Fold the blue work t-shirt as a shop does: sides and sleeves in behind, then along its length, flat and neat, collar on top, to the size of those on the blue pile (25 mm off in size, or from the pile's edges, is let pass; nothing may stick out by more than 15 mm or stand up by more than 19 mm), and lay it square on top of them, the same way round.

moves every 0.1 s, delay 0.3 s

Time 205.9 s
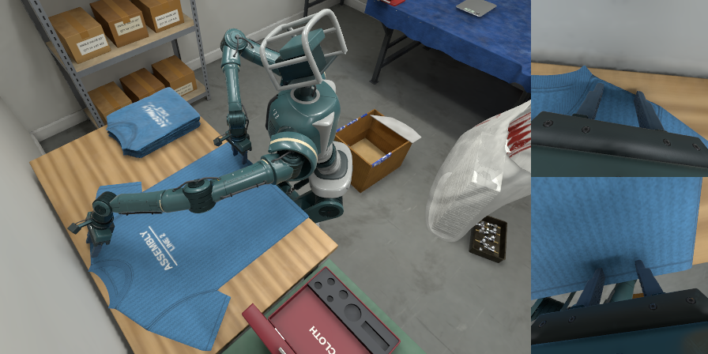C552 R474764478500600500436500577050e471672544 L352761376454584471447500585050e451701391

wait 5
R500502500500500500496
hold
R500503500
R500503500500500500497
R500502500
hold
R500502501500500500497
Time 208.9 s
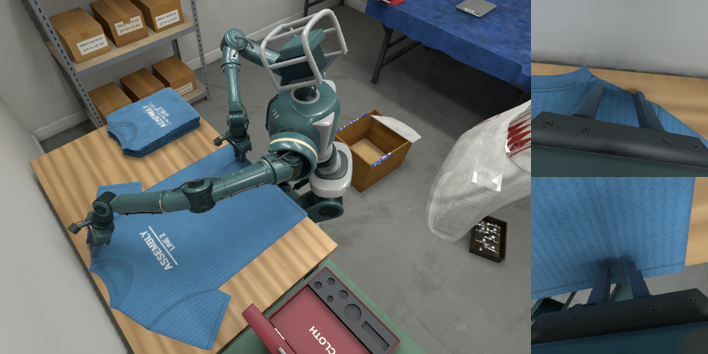C552 R474764478500600500436500577028e471672544 L353761376454584471447500585050e451701391

hold
R500503501501500500496
hold
hold
hold
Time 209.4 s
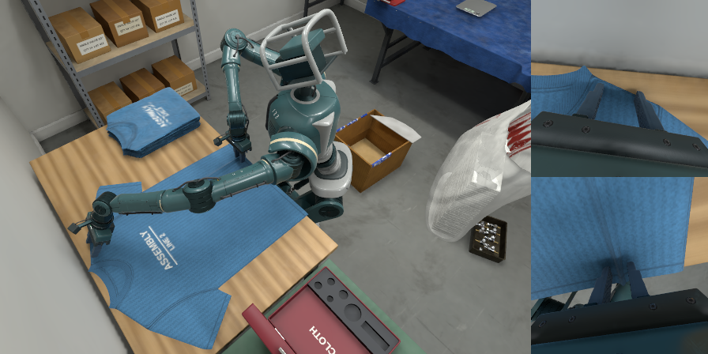C552 R474764478500600499436500577026e471672545 L352761376454584471447500585050e451701391

R500502500500500499496
hold
R500503501
hold
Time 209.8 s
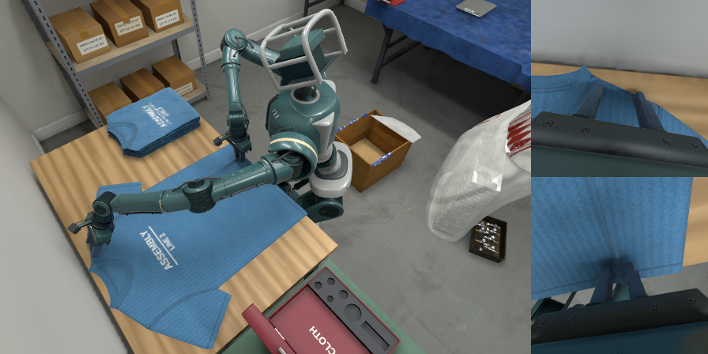C552 R474764478500600500436500577019e471672544 L352761376454584471447500585050e451701391

R500502501500500500495
hold
hold
R500503500
R500503500501500500493
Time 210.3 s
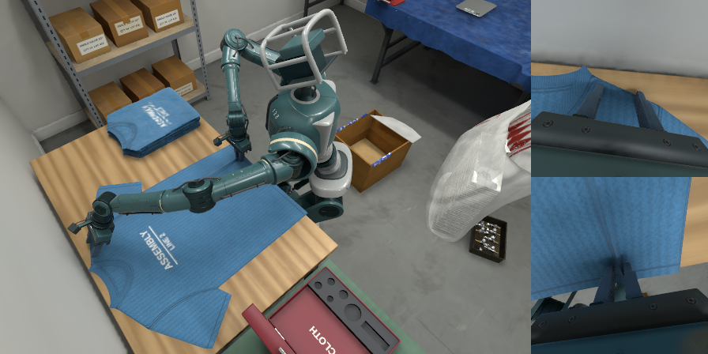C552 R474764478500600500436501577014e471672545 L352761376454584471447500585050e451701391

R500502501500500500493
R500503501
hold
R500502500501499500495
hold
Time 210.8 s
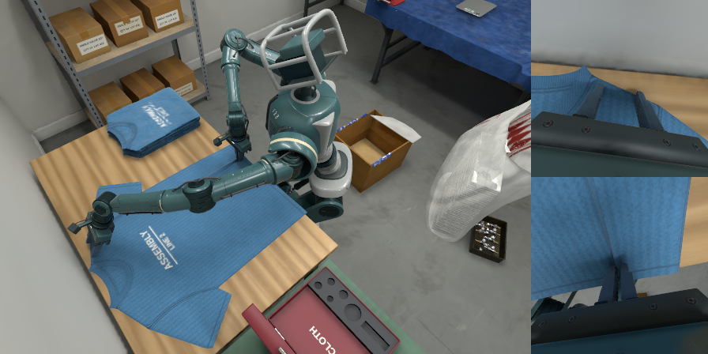C552 R474764478500600500436500577006e471672545 L352761376454584471447500585050e451701391

R501503500500500500500
hold
hold
R500502501
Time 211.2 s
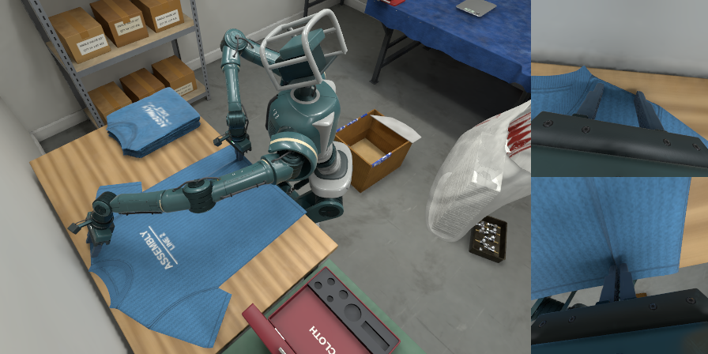C552 R474764478500600500436500577004e471672544 L352761376454584471447500585050e451701391

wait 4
L500501500
L499504501
L499505501
L499505501
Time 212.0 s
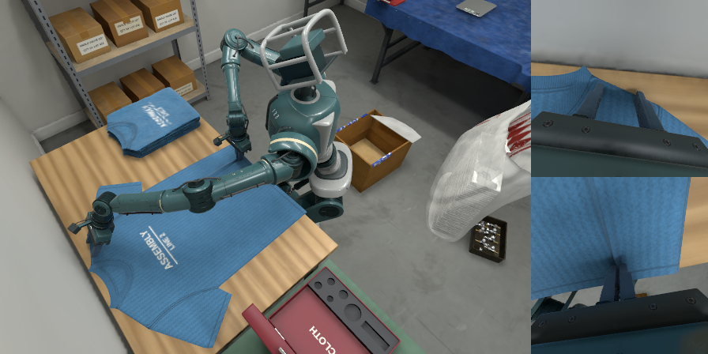C552 R474764478500600500436500577004e471672545 L352761376454584471447500585050e451701391

L499503500
L499503501500500500497
L500504501500500500496
L500504500
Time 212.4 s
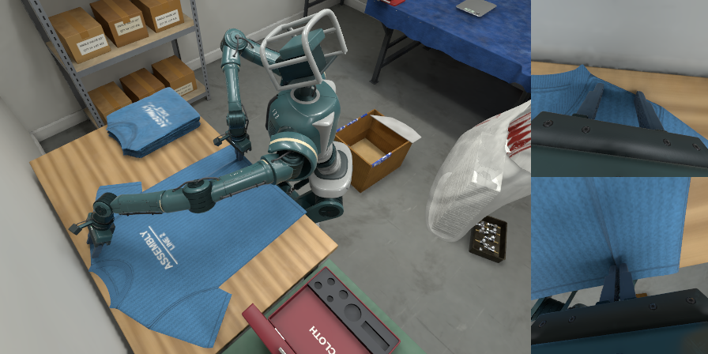C552 R474764478500600499436500577004e471672545 L352762377454584471447500585051e451702392

R501503500 L500504500501500499503
hold
hold
hold
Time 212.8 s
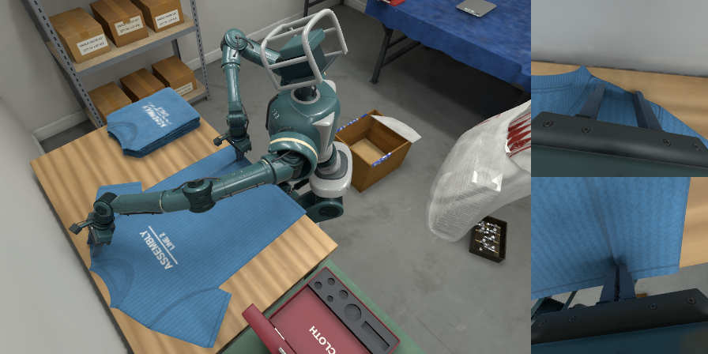C552 R474764478500600499436500577004e471672545 L352762377454584471447500585047e451702392

L500505499
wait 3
L500504499500500500496
hold
L500505500
hold
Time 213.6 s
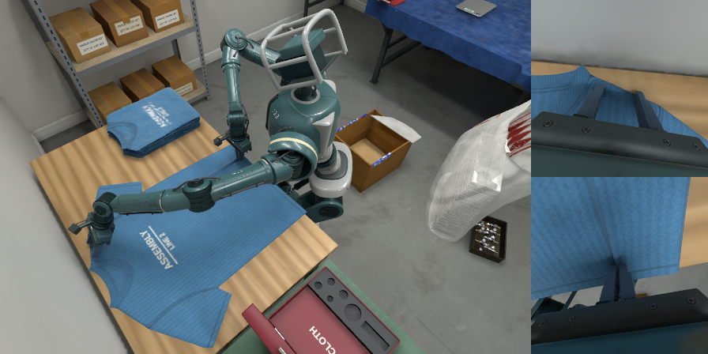C552 R474764478500600500436500577004e471672544 L352762377454584471447500585050e451703392

L500504500501500500496
hold
L500505500
hold
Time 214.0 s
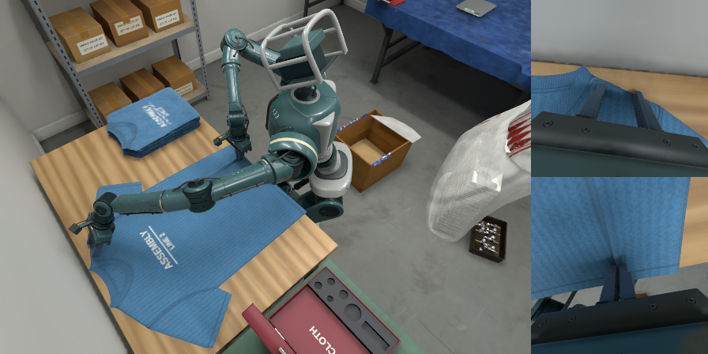C552 R474764478500600500436500577004e471672544 L352762377454584471447501585043e451703392

L500504500500500499496
hold
L499505501501500500497
hold
L500504500501500500497
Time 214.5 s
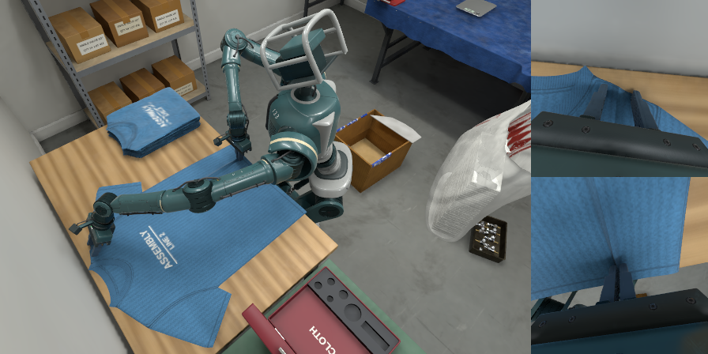C552 R474764478500600500436500577004e471672544 L352762377454584470447501585039e451702392

hold
hold
L500505500
L500505500500501499497
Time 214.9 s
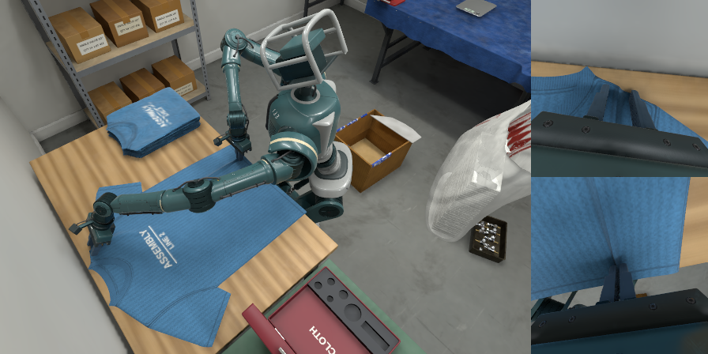C552 R474764478500600500436500577004e471672544 L352762377454584471447500585033e451702392

hold
L499505501501500500497
hold
L500504500500500499497
L500504500500500499500
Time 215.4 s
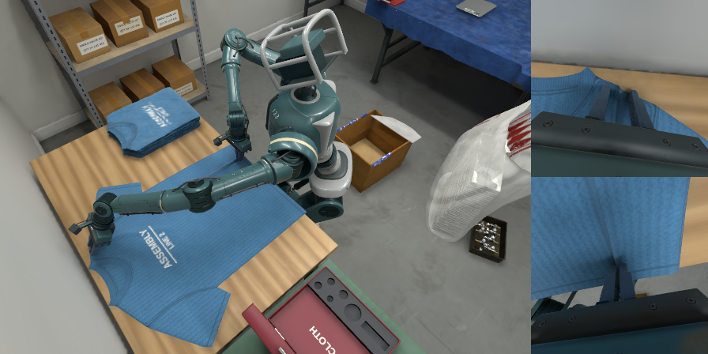C552 R474764478500600500436500577004e471672544 L352762377454584471447501585031e451703392

L500505500
hold
L500505500501500500497
hold
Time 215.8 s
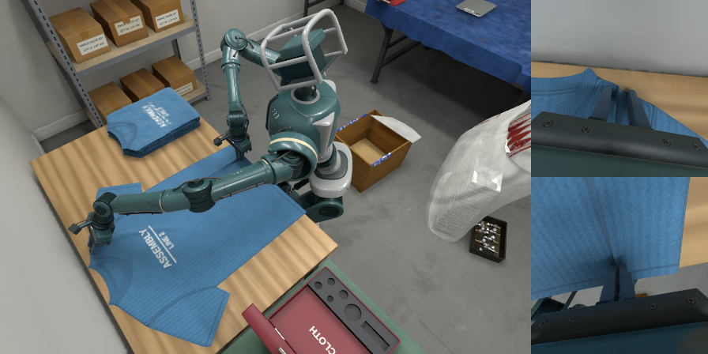C552 R474764478500600500436500577004e471672544 L352762377454584471447501585025e451703392

L500504500500500499497
hold
L500505500500500500497
hold
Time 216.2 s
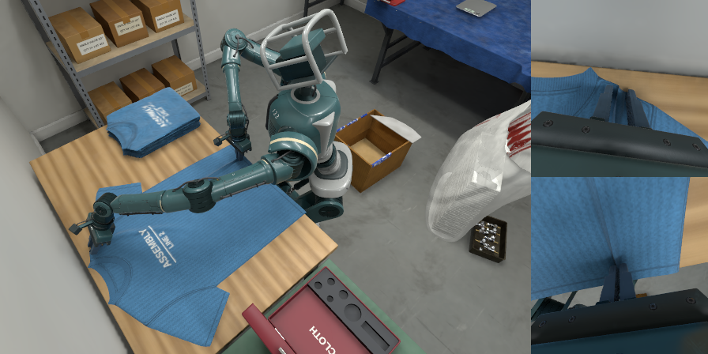C552 R474764478500600500436500577004e471672544 L352762377454584471447500585023e451703392

hold
L500504500
L500504500501500499496
hold
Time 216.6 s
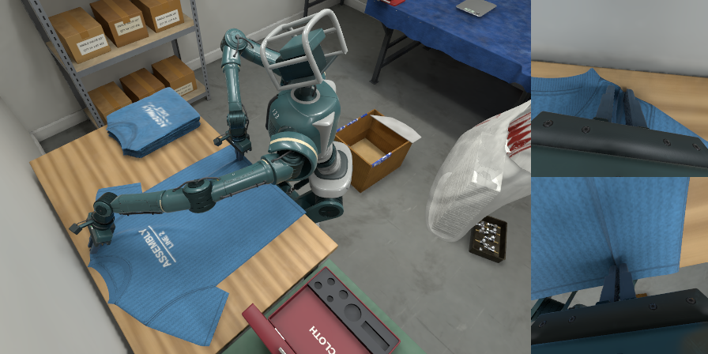C552 R474764478500600500436500577004e471672544 L352762377453584471447500585018e451702392

hold
hold
L500505500500500500493
L500505500500500500493
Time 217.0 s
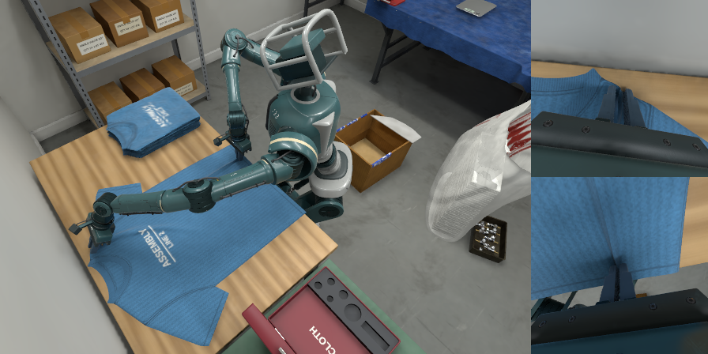C552 R474764478500600500436500577004e471672544 L352762377454584471447500585014e451703392

L500504499500500499500
hold
hold
L500505499
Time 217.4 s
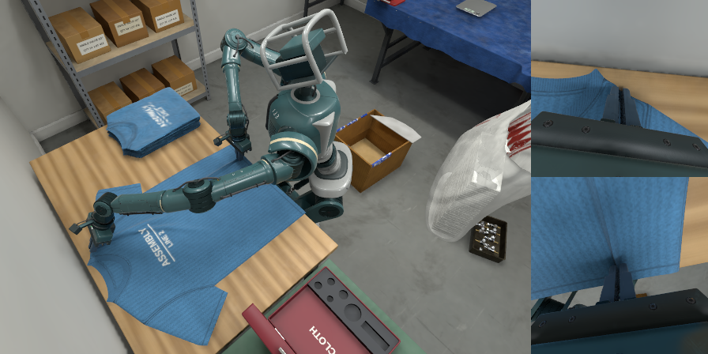C552 R474764478500600500436500577004e471672544 L352762377453584471447500585005e451702392

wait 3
L500504499
hold
hold
L500505499
hold
hold
L500504499
hold
hold
L500505499
hold
hold
L500504499
hold
L500505499
hold
hold
L500504499
hold
hold
L500505499
hold
hold
L500504499
hold
L500505499
hold
hold
L500504499
hold
L500505499
hold
hold
L500504499
hold
hold
L500505499
hold
hold
L500504499
hold
L500505499
hold
hold
L500504499
hold
hold
R501494501 L500496499
R501486501 L500487499
R500481500 L500480500500500500495
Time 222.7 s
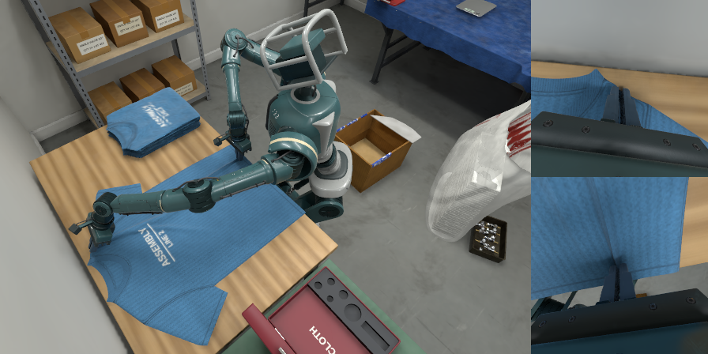C552 R474764478500600500436500577004e471672544 L352762377454584471447500585005e451703392

R500480500 L500479500
R500480500 L500480500
R500480500 L500480500
R500480500 L500480500
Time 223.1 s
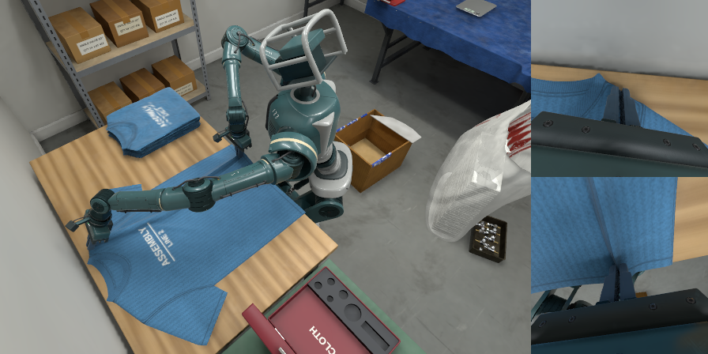C552 R474758478500600500436500577004e473670546 L352756377454584471447500585004e451700391

R500481500 L500481500
R500489500 L500488500
hold
R500500500
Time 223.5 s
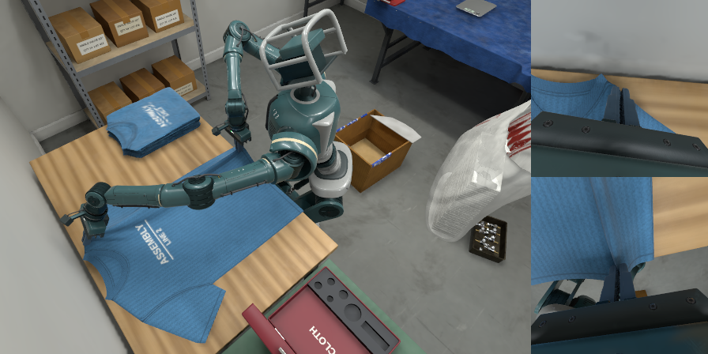C552 R474749478500600500436500577004e475666549 L352748377454584471447500585004e452696391

hold
hold
hold
hold
hold
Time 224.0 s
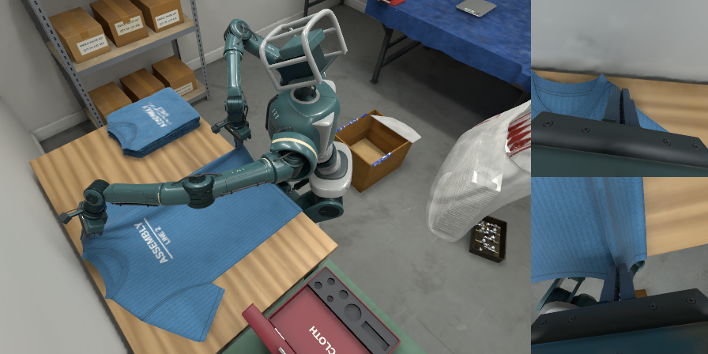C552 R474747478500600500436501577004e475665549 L352746377454584471447500585004e452695391

hold
R499498501501499500500 L500498499
R494484506502497502500 L502486495502497501500
R489470510503495503500 L505473490504494501500
R487464513504495503500 L508465488505494501500
R486464512504494503500 L508465489505494501500
R486465512504494503500 L508465489505493501500
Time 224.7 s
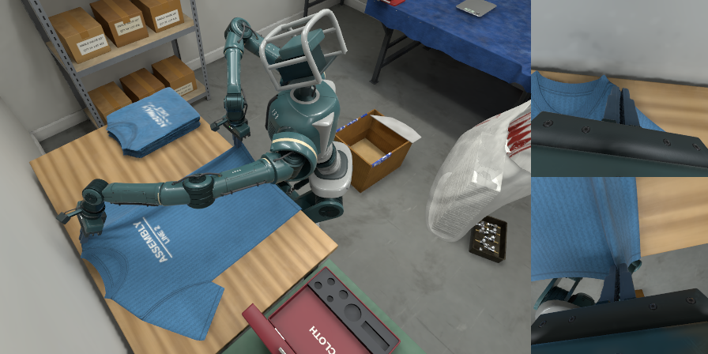C552 R472742480498600501434498575004e476664550 L353742375454584472445498583004e453694391

R485465512504494504500 L508464489505493501500
R485465512503494504500e512487506 L508465490505494501500
R484466511503494503500 L509467489505493501500
R480477512504492504500 L516476483504491502500
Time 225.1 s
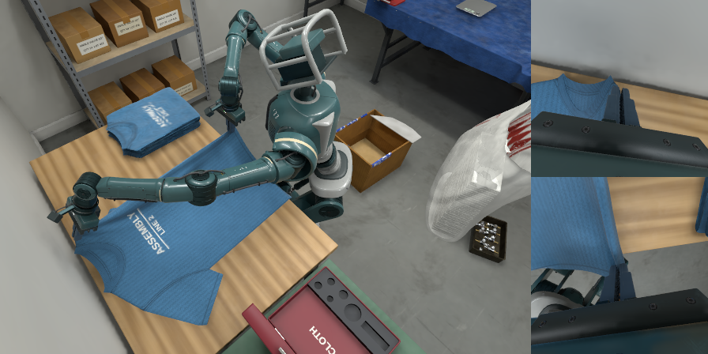C552 R466727485494600506428491569004e481660555 L356726371456586474437491577004e455689390

R476488513504489504500 L523487477504489503500
R473493511503488504500 L527494473504488504500
R472494510503488505500 L528494475504488504500
R471494510503488505500 L529493477504488503500
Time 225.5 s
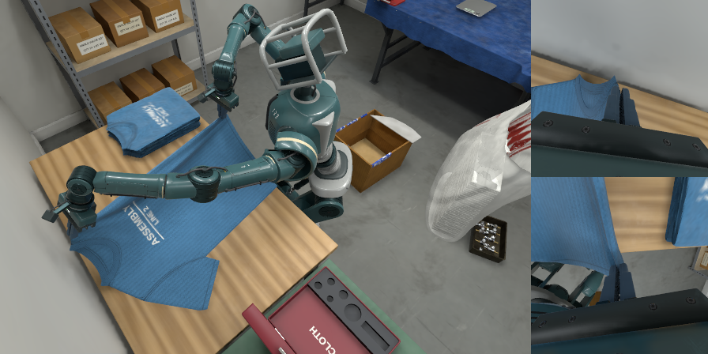C552 R458715491487599510421484559004e485656558 L362714364457586475429484569004e457683388

R471493508502488505500 L530493477504488503500
R470493507502488505500 L530493478503487504500e528501477
R469493505502488505500 L531493480503487504500
R469494504502488505500 L532493482503488504500
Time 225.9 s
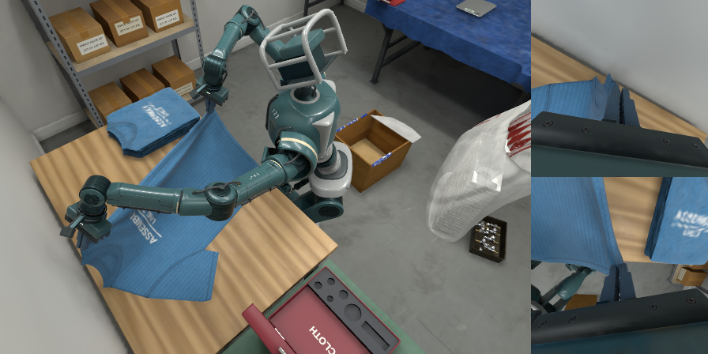C552 R446712495479597511413476544004e483658560 L374712354456586472419476554003e469683374

R469494502502488505500 L532494483503488504500
R468493501501488505500 L532494485502488504500
R468493499501488506500e497503497 L533493486502488504500
R467493498501488506500 L533493487502488504500
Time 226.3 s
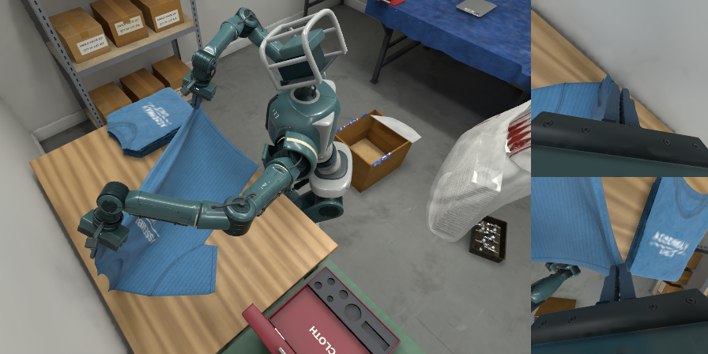C552 R432709498471595509409469527004e482661561 L388709345456584468413469537003e481685364

R467493496501488506500 L534494488502488504500
R467493495500487505500 L534494491502488504500
R468493493500487505500 L533494492502488504500
R467493492499488506500 L534493493502487505500
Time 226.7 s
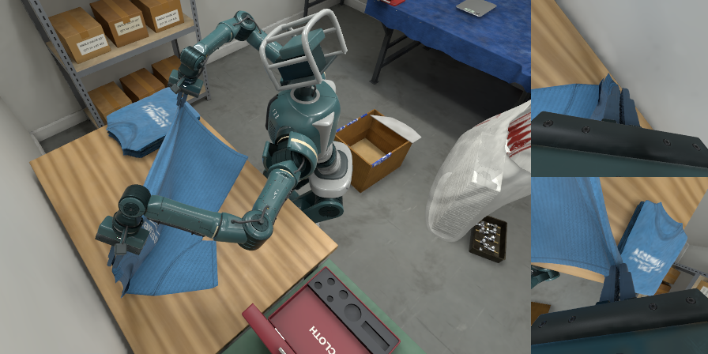C552 R418706497462592505408462510004e479663559 L402706340457582463410462520003e492691357

R467493490499488506500 L534493495501487505500
R467493489499488506500 L534494497501488504500
R470494488499489505500 L531494498501489504500
R481496492500493504500 L519496498500493502500
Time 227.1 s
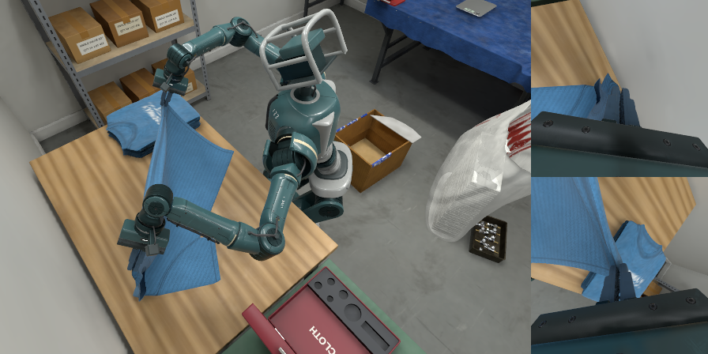C552 R404704495455589497411455493004e476667555 L416704336458580458411454503003e500701353

R494498497500497502500 L507498499
hold
L500499500500500500500
hold
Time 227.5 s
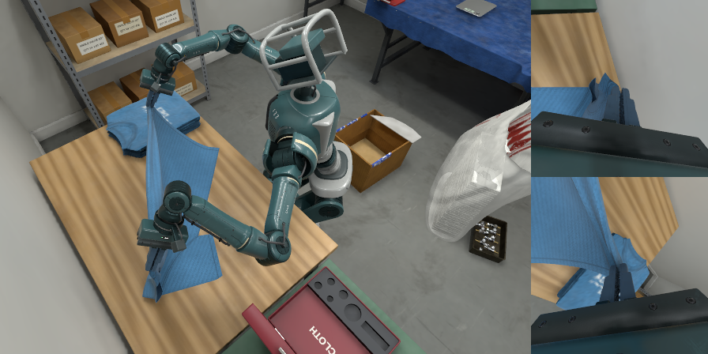C552 R394702491451587490415450482004e473670549 L426702336459578453414450492003e504708352

hold
hold
hold
hold
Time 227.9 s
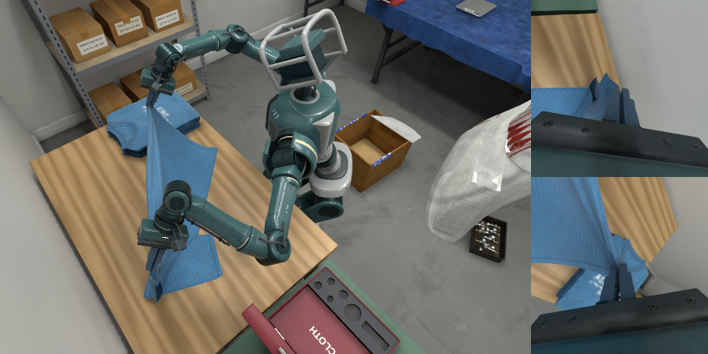C552 R394702491451586490415450482004e473670549 L426702336459579453414450492003e504707352

hold
hold
hold
hold
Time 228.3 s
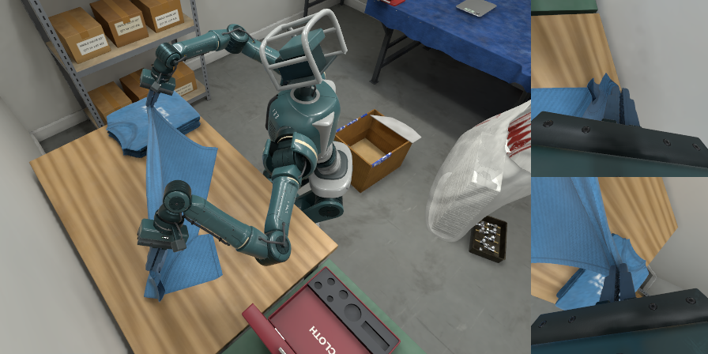C552 R394702491451586490415450482004e473670549 L426702336459578453414450492003e504707352

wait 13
R500500501 L499500500
R500500502 L499500501 B500500501
R500500503 L498500502 B500500503
R500500504500501500500 L497499503 B500500504
R501500505 L495499503500501500500 B501500505
R501499506500501500500 L494500504 B501500506
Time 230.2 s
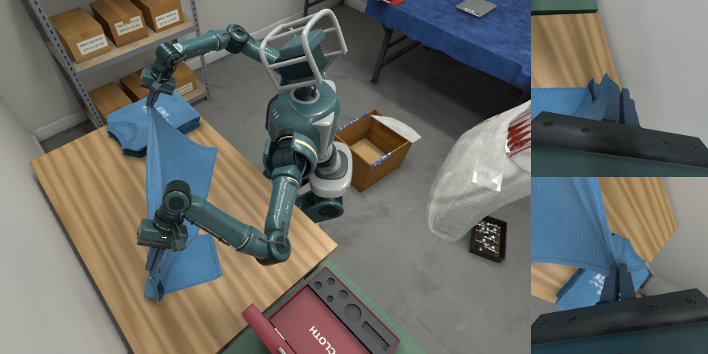C552 R394702491451586490415450482004e473670549 L426702336460578453414450491003e504707352

R501499507500501500500 L494500505500502500500 B501500507
R501500508500502500500 L493500506 B501499507
R502500509 L492500507500502501500 B501499508
R502500510501502500500 L491500508500502500500 B501500510
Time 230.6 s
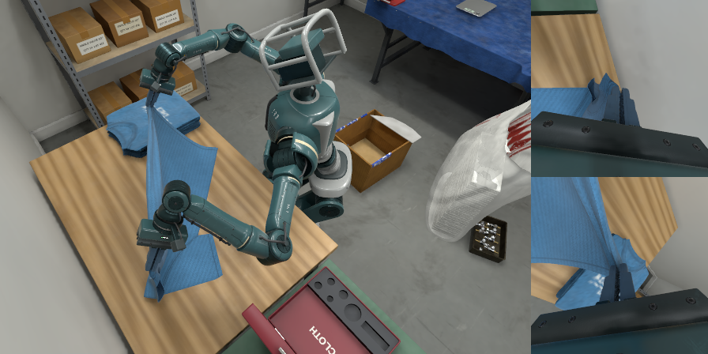C552 R394702491451587489415450482004e472670550 L426702335460579453414451491003e505706351

R502499511501502500500 L490500508500502500500 B501500511
R502500511500502500500 L489500509500502500500 B501500512
R502500513500502500500 L488499511500502500500 B501500513
R502500514500503500500 L488499511501503500500 B502500514
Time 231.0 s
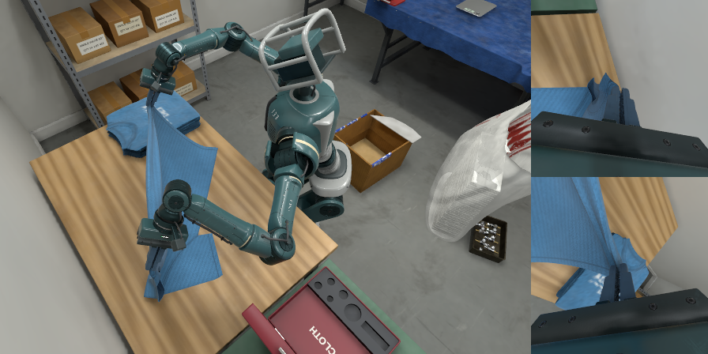C552 R394702491451587490415450482004e470670552 L426701336460578453414450492003e507704351

R502500514500503500500 L487500510501503501500 B502499514
R502500516500503500500 L485500511500503501500 B502499515
R503499517500503501500 L485499513500503500500 B501500516
R503499517500503501500 L484500513500503500500 B502500517
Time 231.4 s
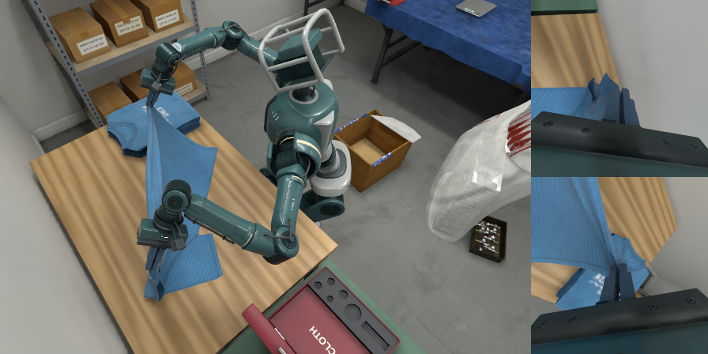C552 R394702491451587490415450482004e468669554 L426701336460579453414450491003e509701350

R504500517501503500500 L484500514500504500500 B502500518
R503500519501504499500 L483500515500504500500 B502499519
R503500520500504500500e506496514 L482500515500504500500 B502499520
R504500520500504500500 L482500515500504500500 B502499520
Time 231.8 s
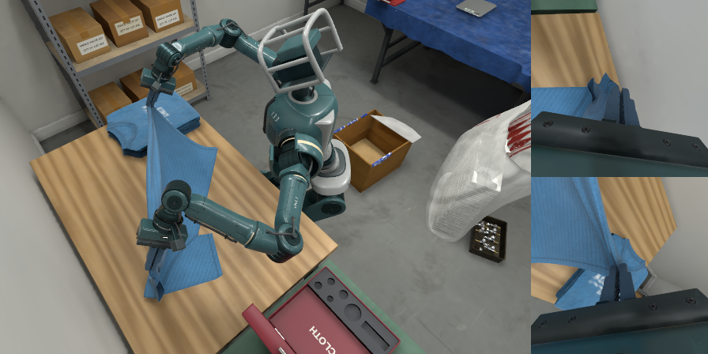C552 R394701491450586489416449482004e465669556 L426702336460579453414450491003e511697350

R504500521500504500500 L481499516500504500500 B502500521
R504500521500504500500 L480500517500504501500 B502500521
R504500522500504500500 L480500517500505501500 B503500522
R503500522501505500500 L480500517500505500500 B503499522
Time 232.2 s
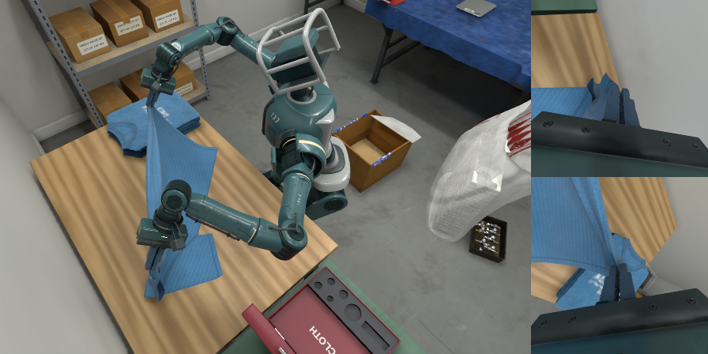C552 R394702491451586490415450482004e463668559 L426702336460579453413451491003e514693350

R503500523501505500500 L479499518500504500500 B503499523
R504500523500504500500 L478500519500504500500 B502499523
R505500524500504500500 L478499519500505500500 B502500524
R505500524500505500500 L479500518500505500500 B503500524
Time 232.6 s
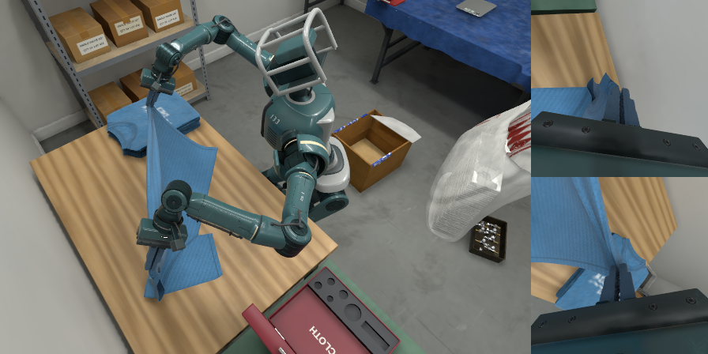C552 R393702491451586490415450482004e459667561 L426702336460578453414450492003e516689351

R504499524500505500500 L478500518500505501500 B503499524
R504500524500505500500 L477500519501505501500 B503499525
R505500525501505500500 L477499521500505500500 B503499525
R505500524501505500500e509499518 L478500520500505500500e484489507 B503500525
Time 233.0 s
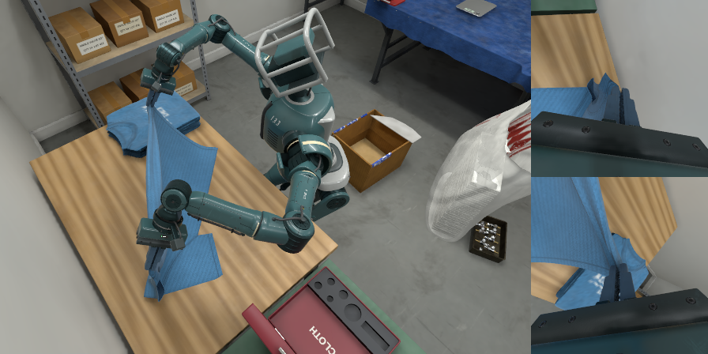C552 R394702491451586490416450482004e455668563 L426702335460578453414450491003e517685352

R504500525500505500500e509499518 L477500519500505500500 B502500525
R504500525500505500500 L478499519500505500500 B502500525
R504499525500505500500 L478500520500505500500 B503499525
R504500525500505500500 L477501520500505501500 B503499525
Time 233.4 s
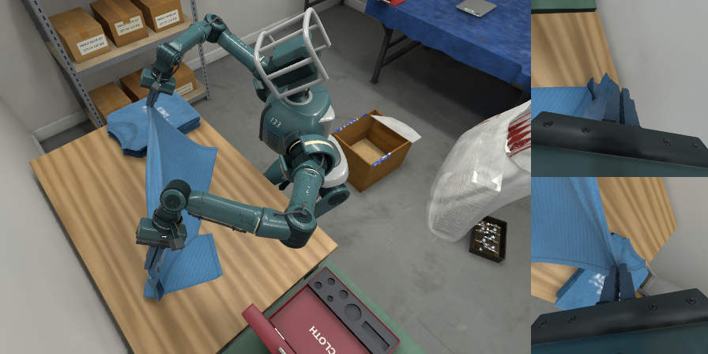C552 R394702491451586490415450482004e450668565 L426702336460578453414450491003e519681353

R504501525500505500500 L477500519500505501500 B503499525
R505500525501505500500 L478499519501505500500 B503500525
R505500524501505500500 L477500519501505500500 B503500525
R504500524500505500500 L477501519500505500500 B503499525
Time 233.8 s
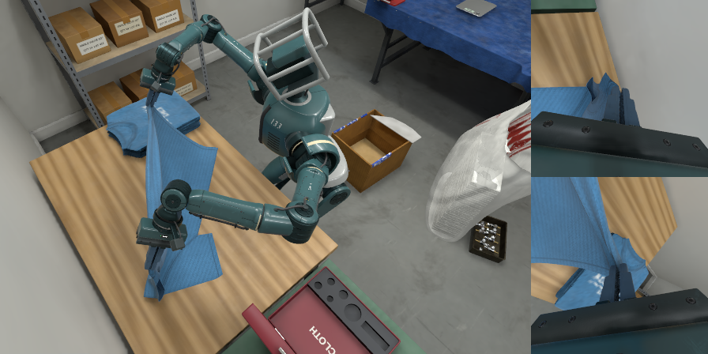C552 R394702491451586490415450483004e446669566 L426702336459578453414450492003e520678355

R504500525500504500500 L478500519500505500500 B502499525
R504500524500504500500 L479499519500505500500 B502499524
R505500523501505500500 L479500519500505500500 B503500523
R504500523501505500500e509502516 L479501518500504500500e485494509 B503500523
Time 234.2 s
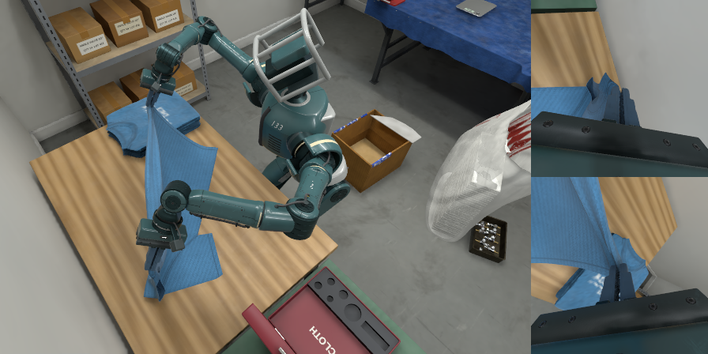C552 R394702491451586490415450482004e442672567 L426702335460579453414450491003e521677357

R503500522500504500500 L479500517500504501500 B503499523
R504499522500504500500 L480499517500504501500 B502499523
R504500522500505500500 L480500517500505500500 B502499522
R504500521500504500500 L481500516500504500500 B502500521
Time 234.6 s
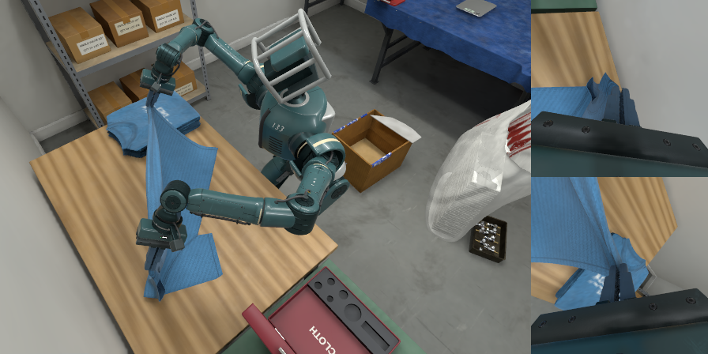C552 R393702491451586490416450482004e438674568 L426702335460579453413451491003e521675359

R503500520501504500500 L482500516500504500500 B502500520
R503500519501504500500 L482500516500504500500 B502500520
R503500519500504500500 L482500515500504500500 B502499520
R503500519500504500500 L483500514500504500500 B503499519
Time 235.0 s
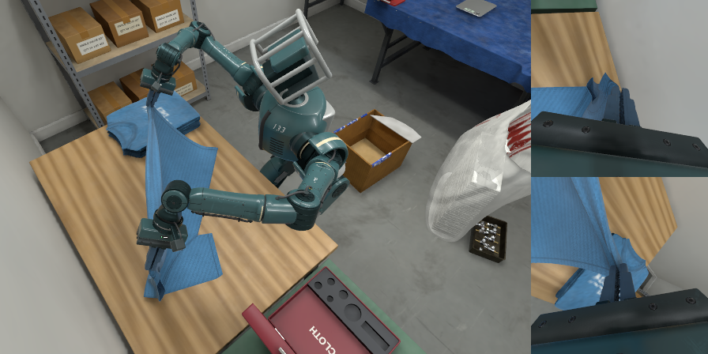C552 R394702491451586489416450482004e434677568 L426701335460579453414450491003e522674362

R503500518500503500500 L484500514500503500500 B502499518
R503500516500503500500 L485500513500503501500 B502500517
R503500516501503500500 L485500513500503501500 B502500516
R502500515501503500500 L486500511500503500500 B502500515
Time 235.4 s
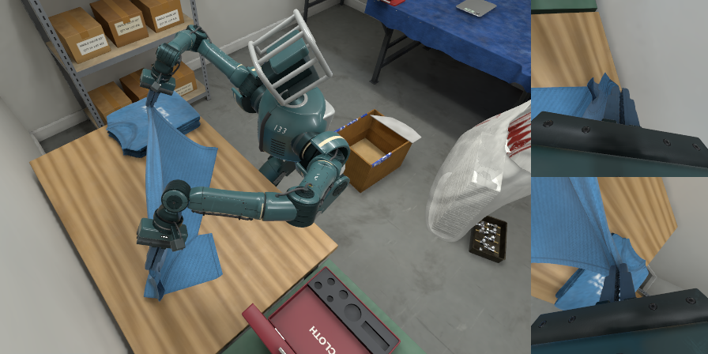C552 R393702491451586490415450482004e431680567 L426701335460579453414451491003e522673364

R502500515500503500500 L487501511500503500500 B501500514
R503499514500503500500 L488499511500503500500 B501500514
R503499512 L489499509500502500500 B501499513
R501500511500502500500 L489500508500502500500 B502499512
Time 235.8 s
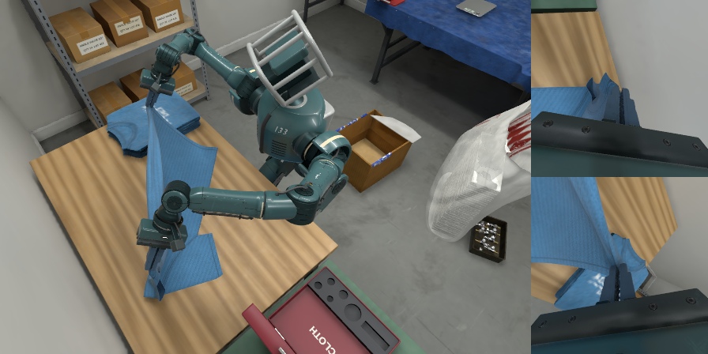C552 R393702491451587490415450482004e427683566 L426702335460578453414450491003e522673365

R501501511500502500500 L490500508500502500500 B502500510
R502500510500502501500 L492500508 B501500509
R502500508500502501500 L493500507500502500500 B501500509
R501500508 L493499506 B501500508
